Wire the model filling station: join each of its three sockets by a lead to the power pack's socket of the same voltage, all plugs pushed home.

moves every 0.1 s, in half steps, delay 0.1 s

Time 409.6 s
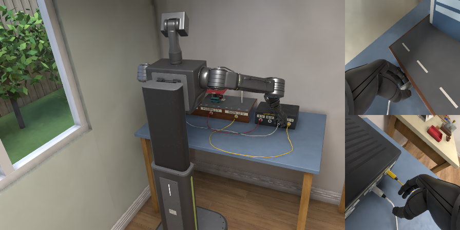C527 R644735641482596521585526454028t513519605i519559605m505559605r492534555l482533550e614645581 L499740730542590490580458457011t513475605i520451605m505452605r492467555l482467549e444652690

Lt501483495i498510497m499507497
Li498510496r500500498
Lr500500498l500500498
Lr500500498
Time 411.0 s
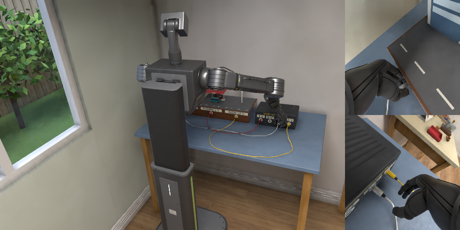C527 R643734641482596521585526454028t513519605i519559605m505559605r492534555l482533550e613646581 L500740731542590490580458457007t509472604i520452606m505452605r492465548l482465543e446652690

Lt508476490i494514494m498513493r500499499
L511492510t507475489m498512493
L511494510
hold
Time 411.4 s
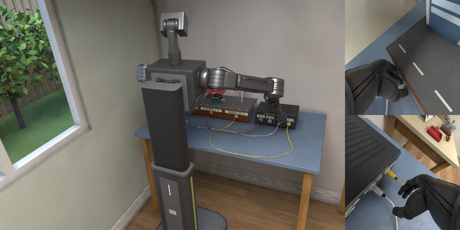C527 R643734641482596521585526454028t513519605i519559605m505559605r492534555l482533550e613646581 L500740732542590489580458458007t507471603i520452606m504451605r492464547l482465543e447653690

L505496503t509477490i498516493
L502496499
hold
L502496499
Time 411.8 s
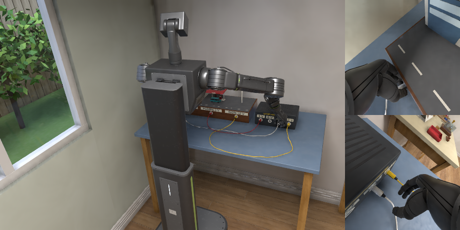C527 R643734641482596521585526454028t513519605i519559605m505559605r492534555l482533550e613646581 L500740732542590490580458457007t506471603i518451606m504451606r492464547l482465543e447652690

hold
hold
hold
L506496500
L508496500t507477491m500513493
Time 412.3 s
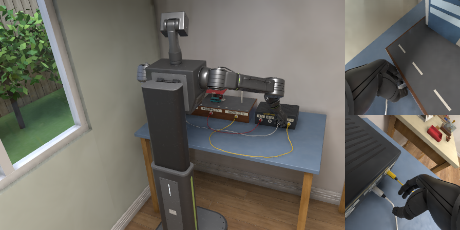C527 R644735641482596521585526454028t513519605i519559605m505559605r492534555l482533550e613645581 L500740732542590490580458457007t507471603i518451606m504451605r492464547l482465543e446652690

L508494500
L509494502
L511494503
L511494503
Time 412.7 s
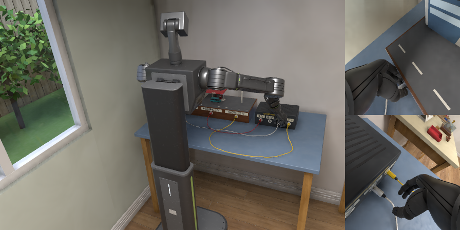C527 R643734641482596521585526454028t513519605i519559605m505559605r492534555l482533550e613645581 L500740732542590490580458457007t506471603i518451606m504451605r492464547l482465543e447652690

L512494505
L512494505
Lt507479492i499518493
L509494504
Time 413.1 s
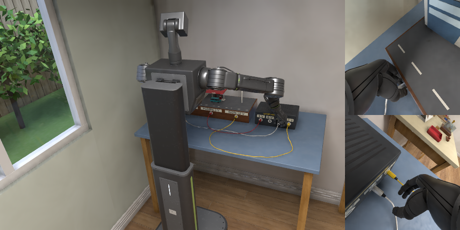C527 R643734641482596521585526454028t513519605i519559605m505559605r492534555l482533550e613646581 L501740732542590490580458458007t506470603i519450606m504450606r492464547l482465543e448653690

L507494502i497517493
L509492502t508476490i494515494
hold
hold
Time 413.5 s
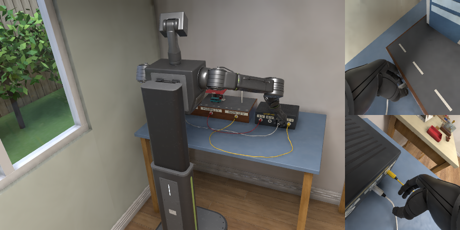C527 R643734641482596521585526454028t513519605i519559605m505559605r492534555l482533550e613646581 L500740732542590489581458458007t508470604i523451606m504451605r492464547l482465543e447653690

hold
hold
R499500498 L499496498t506483493i496513495m500510495
L492496494t502494499i499505499m500504499
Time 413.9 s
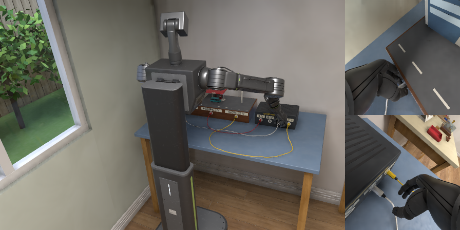C527 R643734641482596521585526454028t513519605i519559605m505559605r492534555l482533550e613645581 L501740732542590490580458458007t508470603i522450607m504451606r492464547l482465543e447652690

Lt500501500i500499500m500499500
L492498494t500501500
L492498494t500501499i500498499m500498499
L490498494t500502499i500498499m500498499
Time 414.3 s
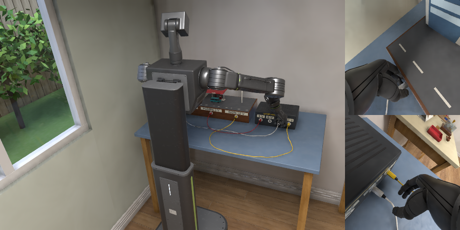C527 R644735641482596521585526454028t513519605i519559605m505559605r492534555l482533550e614645580 L500740731542590490580458457012t508473604i522448607m504449606r492464547l482465543e445652690

Lt500505500i500494499m500495500r500501501l500501501
Lt503509501i499492500m501494500r500503503l501502502
Lt504507501i498495500r500501505l500501503
Lt503502501r500501504l501502503
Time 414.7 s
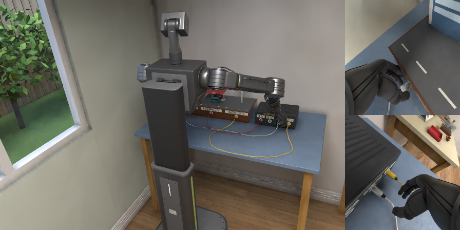C527 R644735641482596521585526454028t513519605i519559605m505559605r492534555l482533550e614645581 L499740731542590490580458457026t510480604i521441606m505443605r492466550l482466545e444652690

Lt502499500i499501499l500501504
Lr500500502
L499498496r500500502l500500502
L498496494
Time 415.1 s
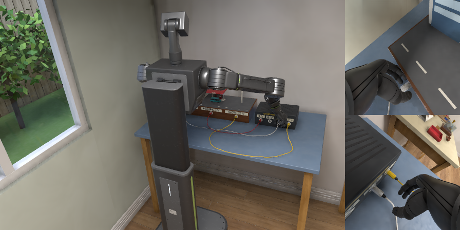C527 R644735641482596521585526454028t513519605i519559605m505559605r492534555l482533550e614645581 L499740731542590490580458457025t512480604i520442605m505442605r492466553l482467548e444652690

L500496492r500500502l500500502
hold
hold
L499498496
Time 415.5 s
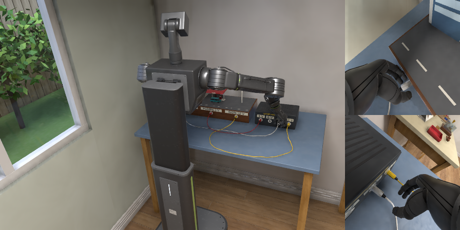C527 R644735641482596521585526454028t513519605i519559605m505559605r492534555l482533550e613645581 L499740730542590490580458457025t512479604i520442605m505442605r492466555l482467550e444652690

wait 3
Lt500496500i500504500m500505500
hold
Lt500496500i500504500m500505500
Lt500497500i500504500m500505499
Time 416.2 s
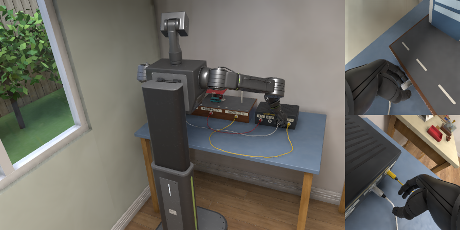C527 R644735641482596521585526454028t513519605i519559605m505559605r492534555l482533550e613645581 L499740730542590490580458457018t512476604i520445605m505446605r492466555l482467550e444652690

Lt500497500i500504500m500505499
Lt500497500i500504500m501500500
Lt500496500i500504500
Lt500499500i500501500m500501500
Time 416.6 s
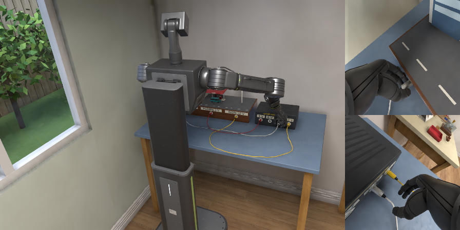C527 R644735641482596521585526454028t513519605i519559605m505559605r492534555l482533550e613645581 L499740730542590490580458457012t513473604i520449605m505448605r492466555l482467550e444652690

Lt501493498i499503499m499505499r500500499l501500499
Lt501488495i498507497m499508497r500500497l501500498
Lt502486495i498508497
Lt501485495i499509497m500508496l501500498
Lr500500498l501500498
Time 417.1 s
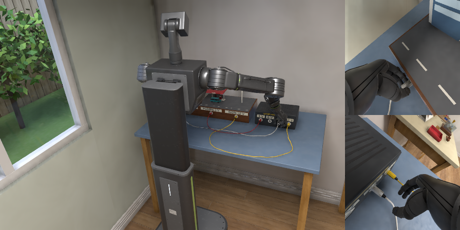C527 R644735641482596521585526454028t513519605i519559605m505559605r492534555l482533550e614645581 L499740730542590490580458457009t513472604i520450605m505450605r492466552l483467548e444652690

Lt501486495r500500498
Lr500500498l500500498
hold
Li498508497r499500498l500500498
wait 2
L500498500500498500500t502479492i498511496m499510496r500499499l500499499
L501498502t502477490i498513495m499512494
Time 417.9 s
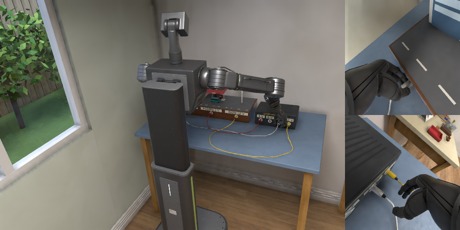C527 R644735641482596521585526454028t513519605i519559605m505559605r492534555l482533550e614645581 L499740730542590490580458457009t513471604i519450605m505450605r492466549l482467544e444652690

L503498503t503476490r500499499
L503496505500498500500r500499499l500499499
hold
L503496503501498498500r500499499
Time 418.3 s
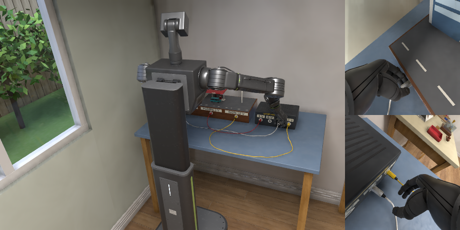C527 R644735641482596521585526454028t513519605i519559605m505559605r492534555l482533550e613645581 L500740730542590490581458458008t512471604i519450605m505450605r492465548l482466543e444652690

hold
hold
hold
hold
L505498505
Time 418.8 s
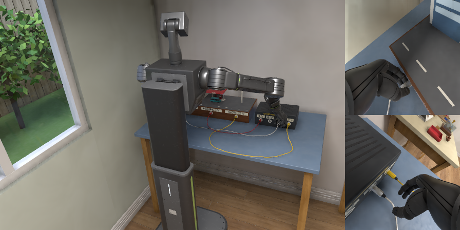C527 R643735641482596521585526454028t513519605i519559605m505559605r492534555l482533550e613646581 L500740730543590491581458459008t511471604i519450605m505450605r492465547l482465543e444652690

L506498507500498500500
L508498508
L508498508
L511496510
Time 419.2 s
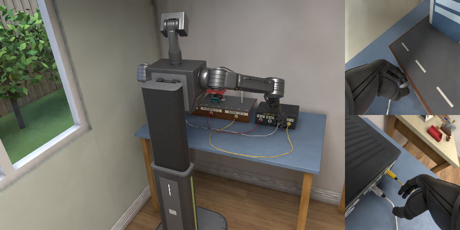C527 R643735641482596521585526454028t513519605i519559605m505559605r492534555l482533550e613646581 L500740731542590491581458459008t511471604i519450605m505450605r492465547l482465543e445652690

L511496510
L510496508502498499500
hold
hold
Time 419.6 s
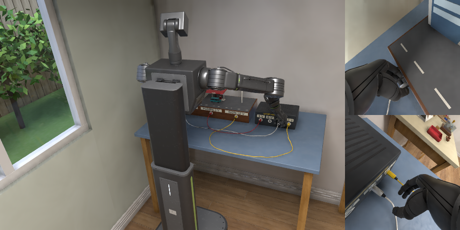C527 R643734641482596521585526454028t513519605i519559605m505559605r492534555l482533550e613646581 L500740731542590491582458460008t510470604i519450605m505450605r492465547l482465543e447653690

hold
L505496503501498498500
L502496499
L499496498
hold
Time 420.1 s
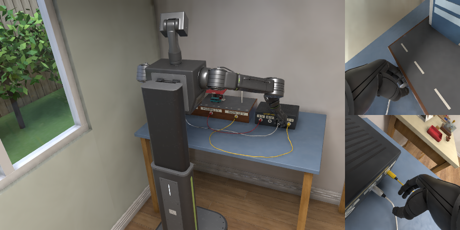C527 R643735641482596521585526454028t513519605i519559605m505559605r492534555l482533550e613646581 L500740731542590492582458461008t510470604i519450605m505450605r492465547l482465543e446653690

L502496499
hold
hold
L499496498t506478490i499514495m500513494r500499500
L497496495
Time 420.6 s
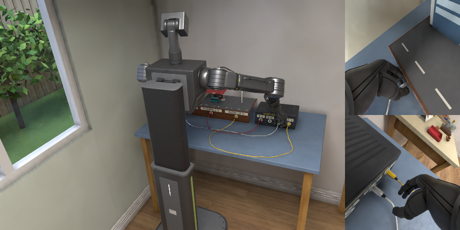C527 R644735641482596521585526454028t513519605i519559605m505559605r492534555l482533550e613646581 L500740731543590492582458461008t511470604i519450605m505450605r492465547l482465543e445653690

hold
hold
L498498499
hold
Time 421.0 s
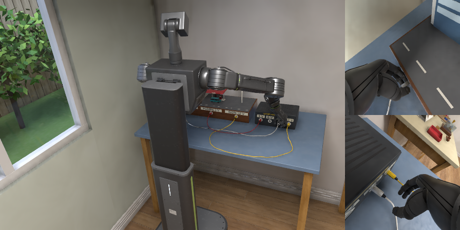C527 R644735641482596521585526454028t513519605i519559605m505559605r492534555l482533550e614645581 L500740730543590492582458461008t513470604i521450606m507450606r492464547l482465543e444652690

hold
Lt502488496i498507497m498507497
Lt500499500i500499500m500500501
Lt500501500m500499500
Lt500501500i500498500m501498500
Lt500501500i500498500m500498499
Lt500502500i500497500m500498500
L498498499t500508500i500493500m500493500r500502502l500500501
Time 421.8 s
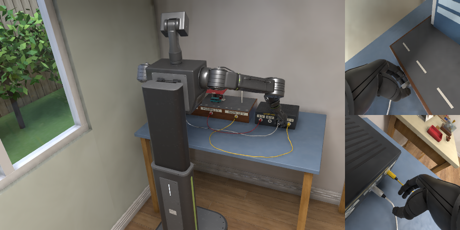C527 R644735641482596521585526454028t513519605i519559605m505559605r492534555l482533550e614645581 L500739730543590492582458461013t513473604i521447606m507447606r492464547l482465543e444652690

Li499494500m499493500r500503503l500501505
Lm499495499r500500504
Lm499499499r500500504l500501502
Ll500500501
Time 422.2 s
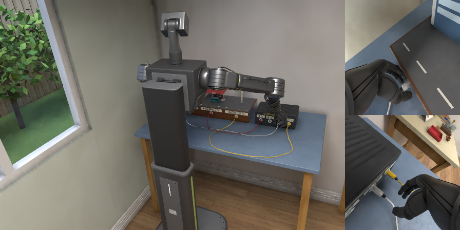C527 R644735641482596521585526454028t513519605i519559605m505559605r492534555l482533550e613645581 L500739730543590492582458461027t513480604i521441606m506440606r492466550l482466547e444652690

Ll500500501
Lr500500503l501501503
Lr500500502
R495492495 L492490494e497490505
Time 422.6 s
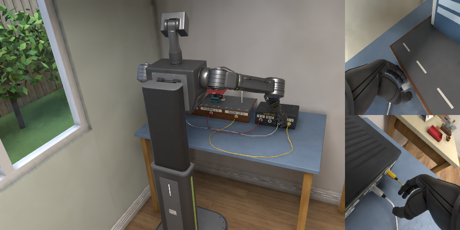C527 R644735641482596521585526454028t513519605i519559605m505559605r492534555l482533550e613645581 L500739730543590492582458461028t513481604i520440606m506440605r492466554l482467549e444652690

R491482488 L482478486r500500501
R486470479 L471462477
R483462474 L462454465
R482460470 L458448451
